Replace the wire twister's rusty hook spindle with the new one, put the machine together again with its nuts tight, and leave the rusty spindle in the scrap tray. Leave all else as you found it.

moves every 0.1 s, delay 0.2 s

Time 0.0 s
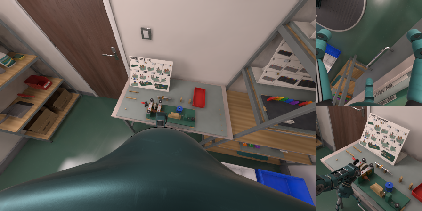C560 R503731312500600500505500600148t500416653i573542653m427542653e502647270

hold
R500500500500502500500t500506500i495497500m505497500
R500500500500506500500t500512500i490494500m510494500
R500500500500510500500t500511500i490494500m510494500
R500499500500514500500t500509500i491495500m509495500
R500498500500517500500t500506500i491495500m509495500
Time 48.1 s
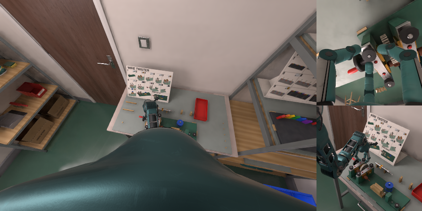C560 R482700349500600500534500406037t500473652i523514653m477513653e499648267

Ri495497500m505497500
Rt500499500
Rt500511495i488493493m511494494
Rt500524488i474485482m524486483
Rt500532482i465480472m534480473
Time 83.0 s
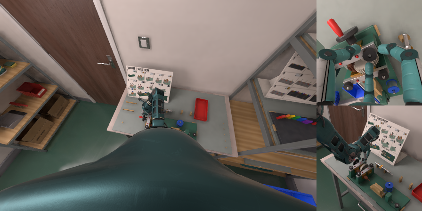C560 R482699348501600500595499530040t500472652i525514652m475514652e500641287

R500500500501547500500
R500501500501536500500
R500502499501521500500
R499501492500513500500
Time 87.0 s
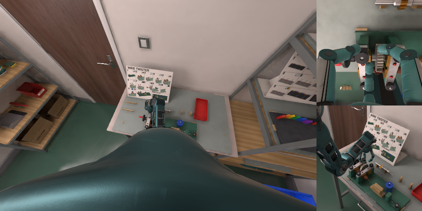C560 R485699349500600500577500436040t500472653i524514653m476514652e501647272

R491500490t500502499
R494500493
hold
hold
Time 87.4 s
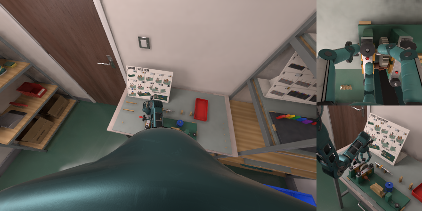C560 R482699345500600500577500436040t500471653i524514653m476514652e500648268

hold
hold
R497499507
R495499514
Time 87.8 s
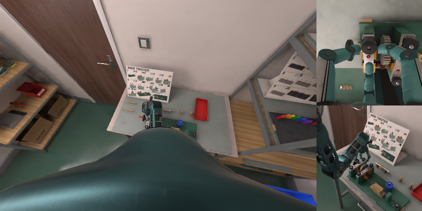C560 R481699344500600499577500436039t500472652i524514653m476514652e500648267

R494500518
R496500516
R504500508
R514499500
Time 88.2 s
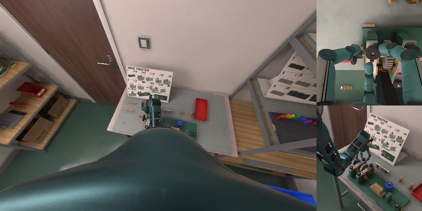C560 R479699349500600499577500436040t500472652i526515653m476514652e499646272

R519499495
R517499494
R506500492
R494500489
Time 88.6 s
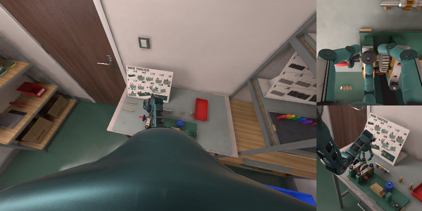C560 R484699350500600499577500436040t500472652i524514653m475514652e501646273

R487501486500500499500
R487501487
R490500497
R493499511
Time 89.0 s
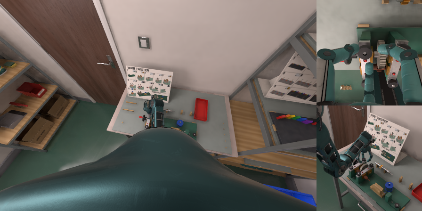C560 R483699346500600500577500436042t500469653i524514653m475514652e500647268

R494499519
R496500518
R504501510
R513500501
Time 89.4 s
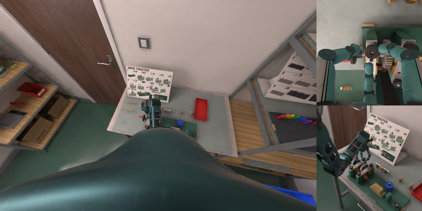C560 R479698349501600500577500436041t500472652i525515653m475514652e499647272

R518500495
R518499494
R507499492
R494500489
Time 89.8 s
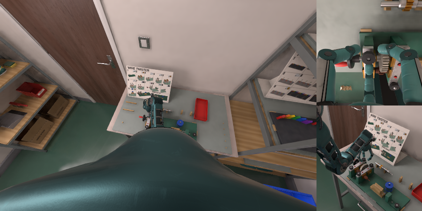C560 R484699350501600500577499436041t500472652i524514653m474515653e501646273

R487501486
R486501486
R490500497
R493498511t500501500
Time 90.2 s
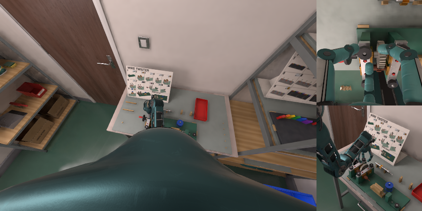C560 R483698346500600500577500436042t500469653i524514653m475514652e500647268

R494499518
R496501518
R503501510
R512500501
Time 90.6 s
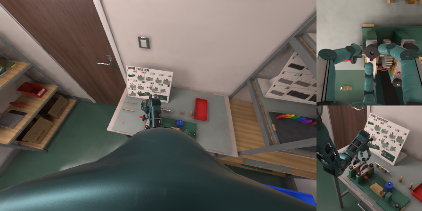C560 R479698349501600500577500436040t500472652i525514653m475514652e499647272

R518500495
R518500494
R507500491m502499500
R494500488
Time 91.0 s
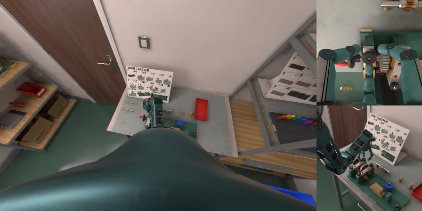C560 R484699351501600500577499436041t500472652i524514653m474515653e501646274

R487500485
R487501486
R490500497
R493499511
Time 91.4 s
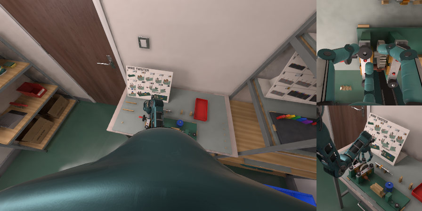C560 R483698346500600500577500436041t500470653i524514653m476514652e500647268

R494500519
R495501519
R503501510
R512500500
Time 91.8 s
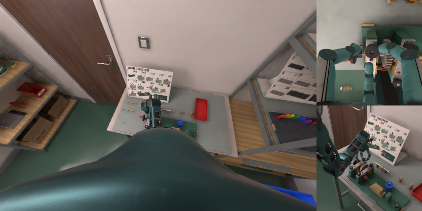C560 R479698349501600500576500436041t500472652i526515653m476514653e499647272

R518499494
R518498494
R507499492
R494500490
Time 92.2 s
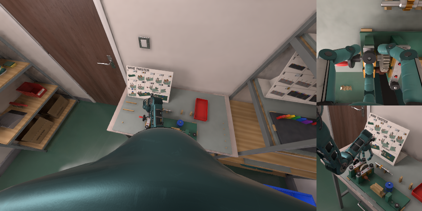C560 R484698350501600500577499436040t500472652i524514653m475514653e501646273

R487501487
R486501487
R489500498
R493500511
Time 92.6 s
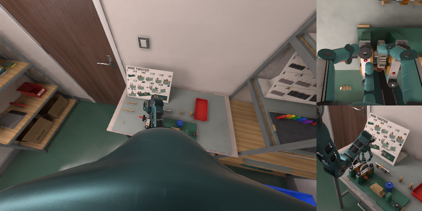C560 R483698346500600500577500436041t500470653i524514653m476514653e500647268

R495500518
R495500518
R503500510
R513499500
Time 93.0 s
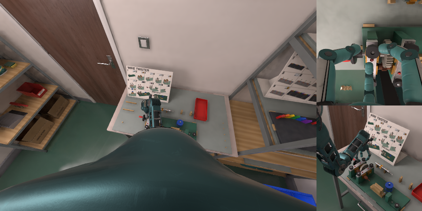C560 R479698349501600500576500436041t500472652i526515653m476514653e499646273

R519498495
R518499495
R506500492
R494501488
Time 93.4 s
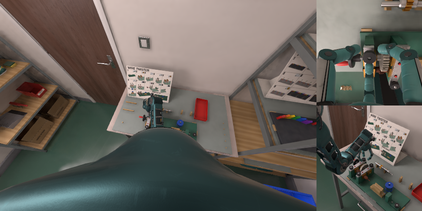C560 R484698351501600500577500436040t500472652i524514653m475515653e501646274

R487501486
R487502485t500501500
R493501490
hold
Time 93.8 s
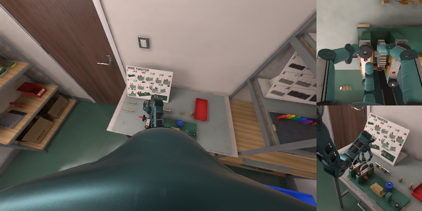C560 R482698346500600500577500436040t500471653i524514653m476514653e500647268

R501500500
hold
hold
hold
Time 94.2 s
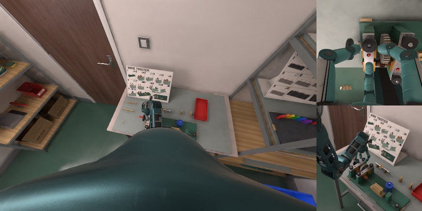C560 R481698344500600500577500436040t500472653i524514653m476514653e500648267

R501501506
R502502512
R503502512
R502501509
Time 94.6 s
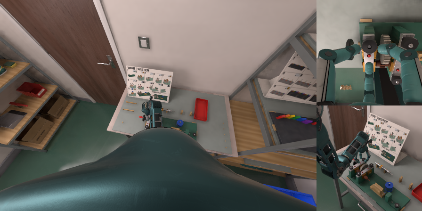C560 R481698345500600500577500436040t500472653i524514653m476514653e500648268

R501500505
hold
hold
Rt500503500i497498500m503498500
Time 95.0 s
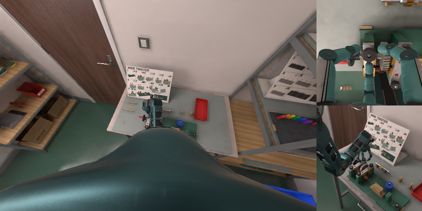C560 R482699348500600500577499436040t500472653i524514653m476514653e500647271

Rt500506500i495497500m505497500
hold
Rt500506500i495497500m505497500
Rt500504499i494497498m506497498
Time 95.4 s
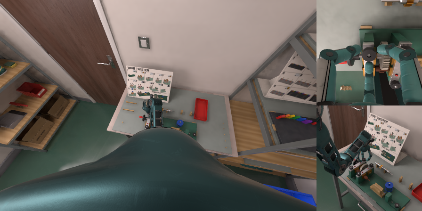C560 R482699349500600500577500436034t500474653i522513653m478513653e500647272

Rt500515493i481489490m519489490
R500500499500499500500t500519490i476486485m523487486
R500499500500493500500t500516492i480488488m519489489
R499498499500487500500t500515493i481489489m518490490
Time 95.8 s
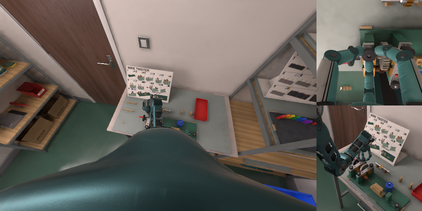C560 R482699348500600500577500436024t500479652i518510652m483510652e500647271

R500497499500484500500t500514493i482489490
R500498499499485501500
R499498499499491501500
R499499499500497500500
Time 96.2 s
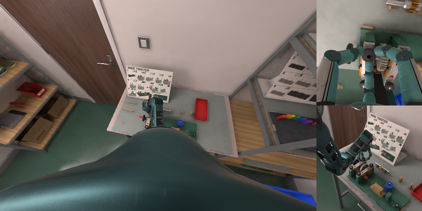C560 R482698348501600500586500449023t500480652i517510652m483510652e500646273

Rt500515493i480488489m519489489
Rt500517491i478487486m521487486
R500499499500499500500t500521489i474485483m525485483
R500497500500497500500
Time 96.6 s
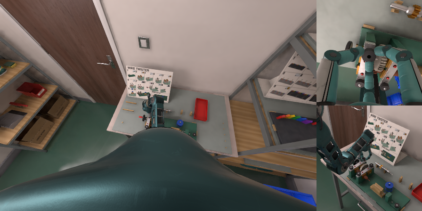C560 R481698348500600500590500456023t500480652i517510652m483510652e500646274

R500494500500495500500i474484482
R500491500500494500500t500518491i477486485m523487486
R499489499500495500500t500514493i482489489m518490490
R494488499500497500500i482489490
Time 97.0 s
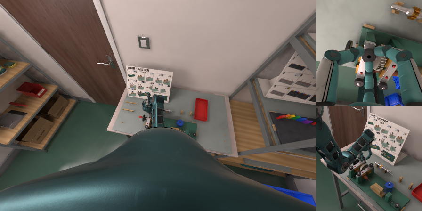C560 R482697348500600500592500460022t500480652i517510652m483510651e500646275

R486488498499498500500t500515493
R475492496499497500500i481489489m519489489
R466498495500497500500
R462500494500497500500
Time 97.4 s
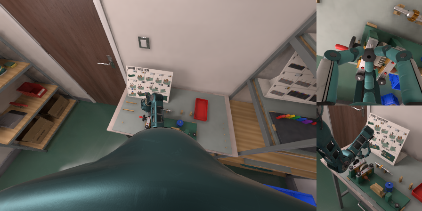C560 R479692348500600500594500465023t500480652i517510652m483510652e500645277

R462500493500497500500
R462501493
R463504492500498501500
R465508491500498501500
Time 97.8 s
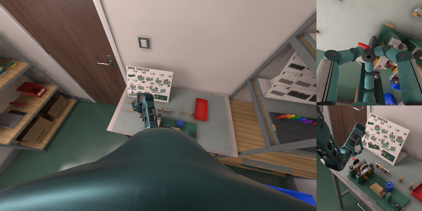C560 R463691345501600500595499470023t500480652i517510652m483510652e495645276

R466513491500498500500
R468518490500498500500
R471522490t500516492i480488488m519488488
R476527491500499501500t500518491i478486486m522487486
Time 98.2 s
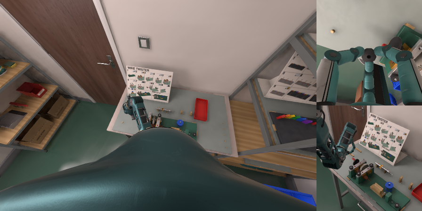C560 R448695341501600499596499472023t500480652i517510652m483510652e490645276

R480531492t500520490i475485484m525485484
R485534493t500521488i474484482m526484482
R489534495t500521489
R493528497i475485483m526485483
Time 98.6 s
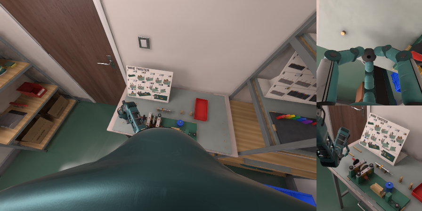C560 R437707337501600499597499474022t500480652i517510652m483510651e487644276

R496521498t500521489i474484482m527484482
R499516499
R501512499t500516492i480487488m521487487
R501509500t500515493i482489489m519488489
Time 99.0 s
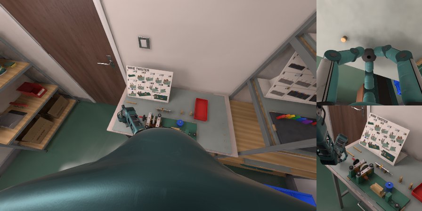C560 R433719335500600499597499474022t500481651i517510651m483510651e484643277

R501507501501500500500i481488489m519488489
R500503501i481488489m519488489
hold
hold
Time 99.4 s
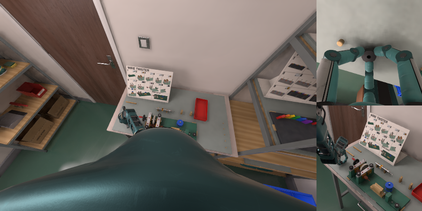C560 R434723335500600500597500474022t500480652i517510651m483510652e484643278

Rt500511495i486491492m514491492
Rt500504499i495497498m505497498
Rt500499500i501500500m499500500
Rt500499500
Rt500498500i501501500m499501500
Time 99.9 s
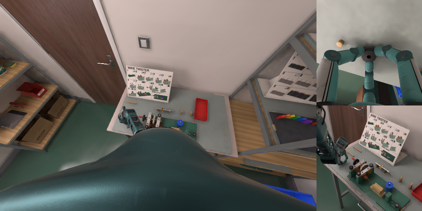C560 R433723335500600500597500474024t500480652i518510652m482510652e484643278

Rt500498500i501501500m498501500
Rt500495500i505503500m495503500
Rt500495500i505503500m495503500
R500500500
hold
R500499500t500499500
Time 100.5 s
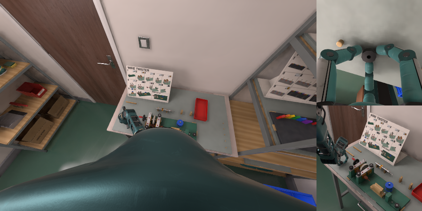C560 R434724335500600500597500474035t500474652i522513652m478513652e484643278

R500493500
R501487501
R501490500
hold
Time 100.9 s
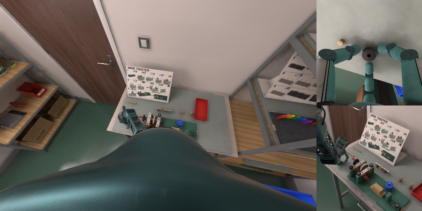C560 R433722335500600500597500474039t500472652i524514652m476514652e484643278

R500500500
hold
hold
hold
R501491501500501500500
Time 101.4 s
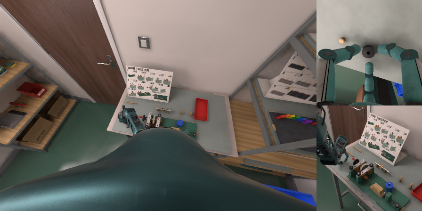C560 R434720335500600500597500474039t500472652i524514652m476514652e484643277

R502481501500503500500
R507471502500507500500
R512464504500510500500
R518464506499512500500
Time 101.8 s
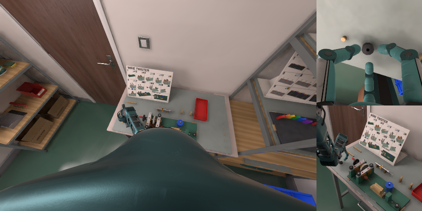C560 R434714336500600500596500471039t500472652i524514652m476514652e485644276

R523467508499513500500
R529472508500514499500
R532476509500514499500
R535481508500515499500
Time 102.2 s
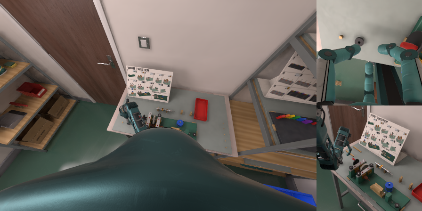C560 R443699339499600500589500454039t500472652i524514652m476514652e489645273

R537485507500516500500
R538491506500517500500
R537496505499517499500
R537498504500517499500
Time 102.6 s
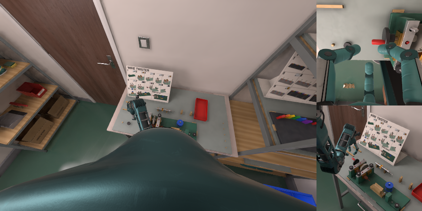C560 R458691342499600500575501434039t500472652i524514652m476514652e494647270

R537499503500516499500
R537499502500516499500
R536498502500517499500
R537499502500517499500
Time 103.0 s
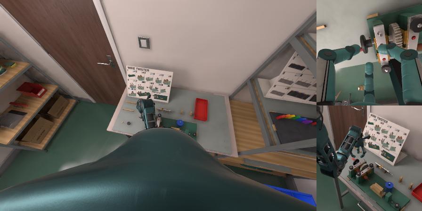C560 R475691344500600500557500418039t500472652i524514652m476514652e498648267

R537501502500517499500
R536504502500516500500
R535508501500515500500
R528511500500512499500
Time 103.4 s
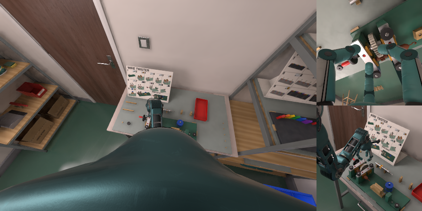C560 R491691345500600500534500406039t500472652i524514652m476514652e500648265

R519513499500508499500
R509513500500504499500
R502512500
R499511500
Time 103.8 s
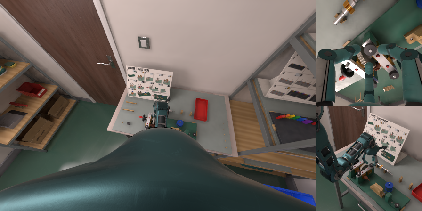C560 R501696346500600499518499402039t500472652i524514652m476514652e502648263

R500509500
R500505500
hold
hold
